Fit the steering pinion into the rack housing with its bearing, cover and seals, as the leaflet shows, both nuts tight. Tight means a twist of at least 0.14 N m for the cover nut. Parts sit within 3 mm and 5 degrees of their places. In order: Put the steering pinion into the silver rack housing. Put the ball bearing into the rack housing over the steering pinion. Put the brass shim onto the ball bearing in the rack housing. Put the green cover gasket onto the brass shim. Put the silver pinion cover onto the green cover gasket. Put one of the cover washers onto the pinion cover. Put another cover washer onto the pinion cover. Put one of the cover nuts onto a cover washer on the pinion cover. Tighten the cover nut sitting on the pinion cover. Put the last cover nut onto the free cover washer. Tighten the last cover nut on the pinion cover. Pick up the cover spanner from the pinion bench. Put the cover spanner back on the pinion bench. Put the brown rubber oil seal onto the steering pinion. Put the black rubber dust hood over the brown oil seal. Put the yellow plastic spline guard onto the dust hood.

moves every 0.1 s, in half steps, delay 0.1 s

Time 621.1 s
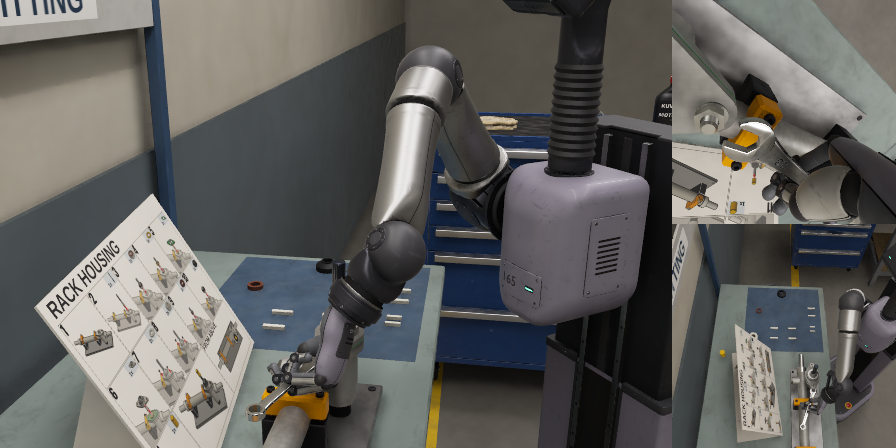C518 R482611437410537524515578439000t513550598i518538603m504535599r491536547e532533498

R504500504
R504500504
hold
hold
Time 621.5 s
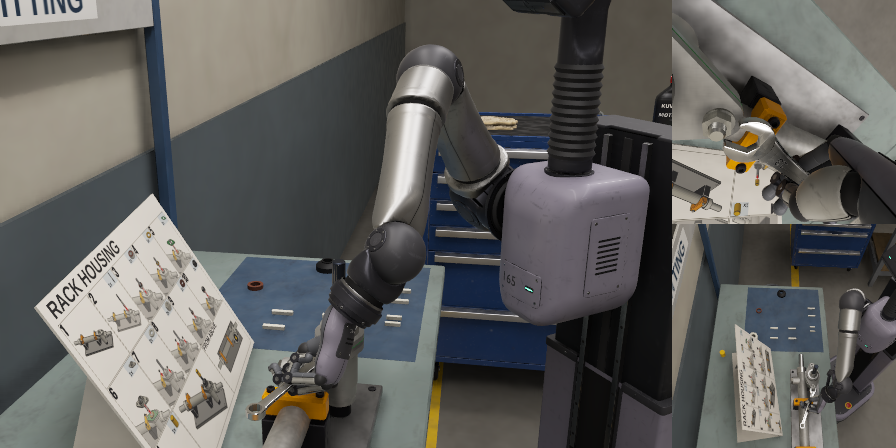C518 R482612438410537525515577439000t513550598i518538603m504535599r491536547e532533498

hold
R502500502500502500500
R502500504
R501500506
R503500506
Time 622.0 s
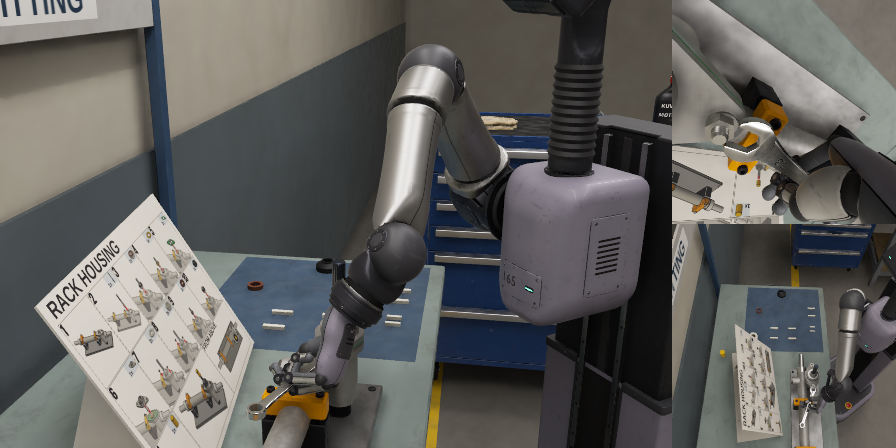C518 R482612439411537526514578438000t513550598i518538603m504535599r491536547e532532498

R503498506t503511492i498493496m500497499
R503498506t502501500i499497499m500501502
R503496506t502503498i499496498m500499500
Rt503506496i498493496m500497498
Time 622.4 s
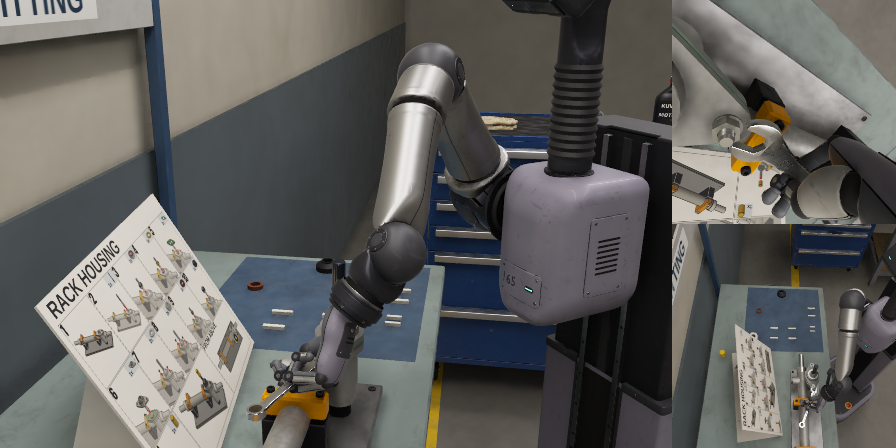C518 R482612439411537526514577438000t513555595i517535601m504533599r491536547e532532498

R504498504t504509493i498490494m499495496
R504498504500500498500t504509494i498491495
Ri498493496
Rt503510493i499495497m500496498
